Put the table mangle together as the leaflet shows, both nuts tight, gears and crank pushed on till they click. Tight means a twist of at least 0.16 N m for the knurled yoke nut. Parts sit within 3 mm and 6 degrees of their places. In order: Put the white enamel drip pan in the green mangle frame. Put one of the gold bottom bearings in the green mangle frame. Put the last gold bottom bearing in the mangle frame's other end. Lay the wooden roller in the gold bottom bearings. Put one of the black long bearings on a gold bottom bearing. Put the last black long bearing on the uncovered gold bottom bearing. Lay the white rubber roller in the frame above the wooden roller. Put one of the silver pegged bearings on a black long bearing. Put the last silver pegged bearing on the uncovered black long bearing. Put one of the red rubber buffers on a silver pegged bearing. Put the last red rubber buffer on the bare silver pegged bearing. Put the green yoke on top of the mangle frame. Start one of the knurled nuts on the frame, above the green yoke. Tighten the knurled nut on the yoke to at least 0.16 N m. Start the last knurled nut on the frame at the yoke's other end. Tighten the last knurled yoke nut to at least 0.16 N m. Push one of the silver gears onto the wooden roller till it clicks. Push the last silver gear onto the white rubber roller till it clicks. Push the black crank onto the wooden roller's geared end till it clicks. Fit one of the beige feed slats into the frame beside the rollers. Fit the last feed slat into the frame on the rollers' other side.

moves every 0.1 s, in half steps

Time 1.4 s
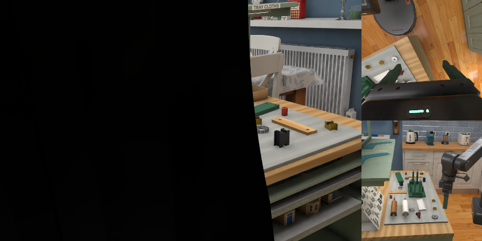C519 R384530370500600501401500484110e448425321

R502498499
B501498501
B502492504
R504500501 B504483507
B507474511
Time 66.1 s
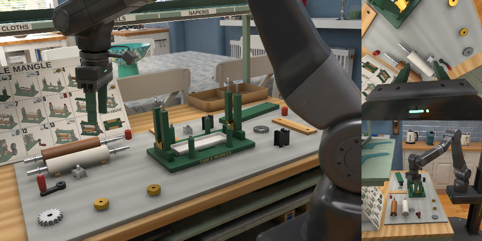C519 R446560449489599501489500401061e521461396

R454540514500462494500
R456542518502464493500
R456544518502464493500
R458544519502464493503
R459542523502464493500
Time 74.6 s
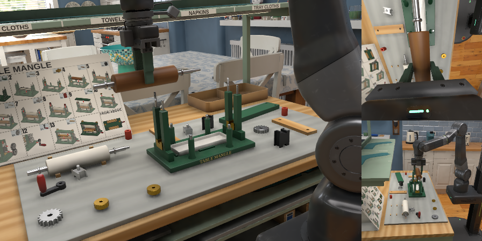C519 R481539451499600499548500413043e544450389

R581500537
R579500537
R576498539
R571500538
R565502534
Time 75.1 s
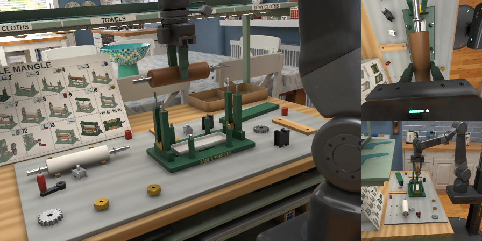C519 R502540462499600499548500413043e551449390

R553508528
R539516520
R524528515
R514538510
R508544504
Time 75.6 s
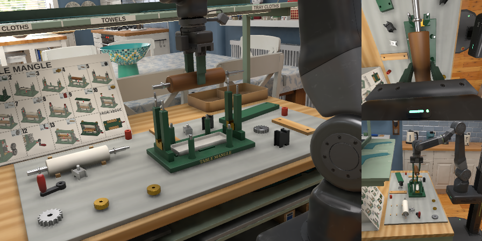C519 R511547467499600499548500413043e552450394

R502544499
R501544497
R501544497
R501544497
R502544499
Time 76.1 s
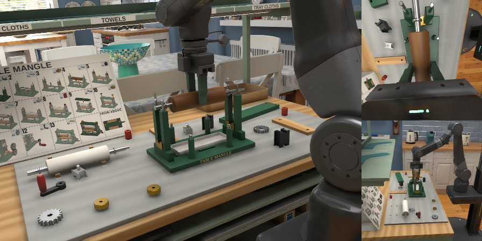C519 R511560467500600499548500412043e548451398

R502544499
R501542497
R502538495
R502530495
R502520495
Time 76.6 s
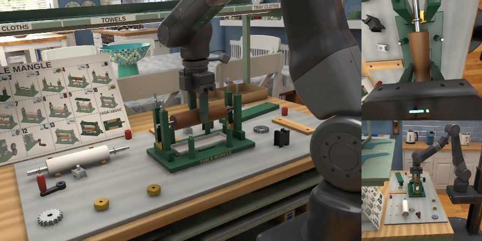C519 R511571467500600499548500412043e544454403

R503512497
R502504499
hold
hold
hold
R501498497
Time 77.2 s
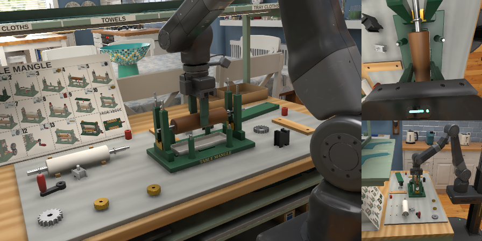C519 R511574467500600499548500412043e543455404

R503500497
R503502497
R504504499
R504506499500502500500
R504508499
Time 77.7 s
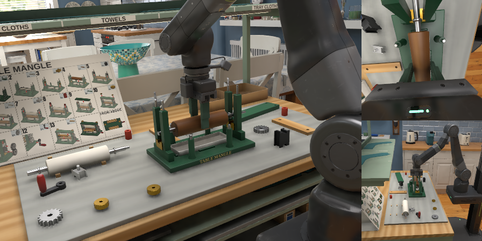C519 R512576467499600499548500412043e542455405

R503508497
R501506497
R501504497
R501502497
R501500497
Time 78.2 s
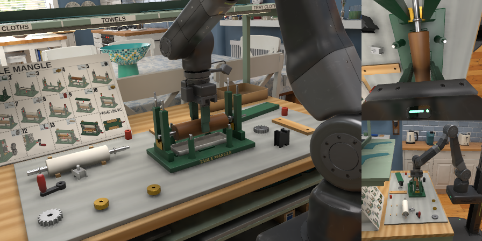C519 R512578467500600499548500412043e541456406

R502500499
R502500499
R502502499
R501502497
R499502498501500502500
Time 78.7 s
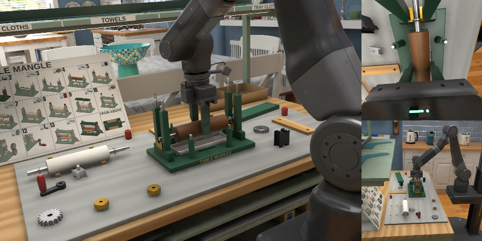C519 R512579467500600500548500412043e541456407

R499504498
R502504499
R502504499
R502506499
R502496499
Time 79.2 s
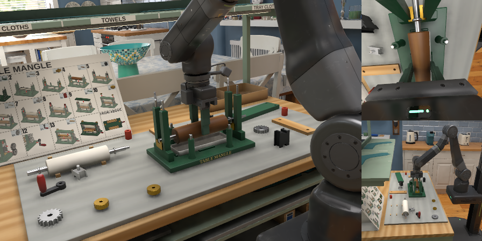C519 R512580467500600500548500412043e540456407

hold
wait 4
R501496497
R499496496
hold
hold
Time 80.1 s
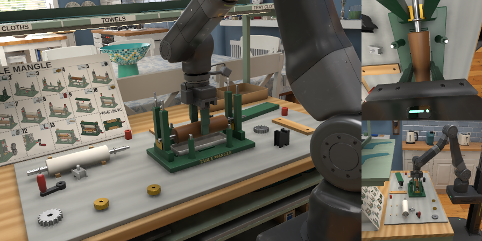C519 R512580467499600500548500412043e541456407

R499494498
hold
hold
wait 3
R499496498
R499498498
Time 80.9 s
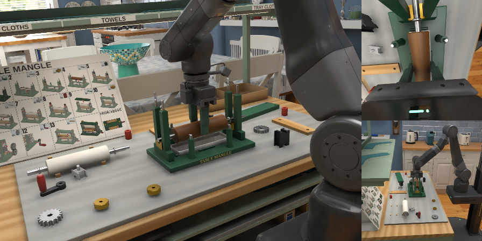C519 R511579467499600500548500412043e541456407

hold
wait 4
R502498499
R503500501
hold
R500500500
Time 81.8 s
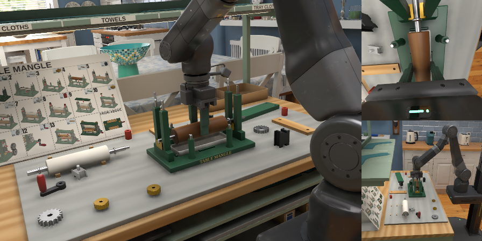C519 R511580467499600499548500412043e540456407

R502502499
R502502499
R504502499
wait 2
R501502497
R501504497
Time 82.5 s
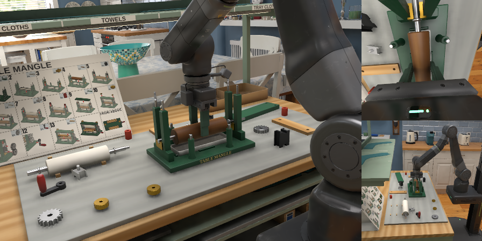C519 R511581467498600500548500412043e540456408

R502496499500500500500
hold
hold
hold
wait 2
R501496497501502497500
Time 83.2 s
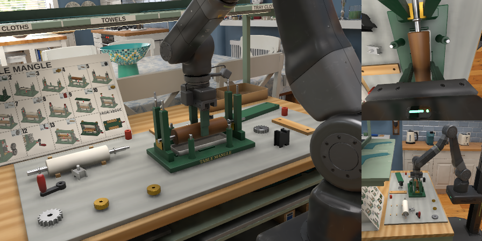C519 R511581467498600499548500412043e540456408

R501498497
hold
R501500497
hold
R502500499
hold
hold
R502496499500500500500
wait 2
R499496498
R499498498500500500517
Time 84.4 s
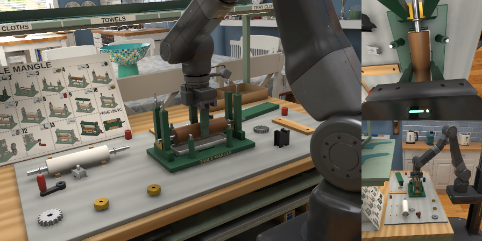C519 R511581467499600499548500412043e540457408

hold
hold
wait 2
R502500499
hold
hold
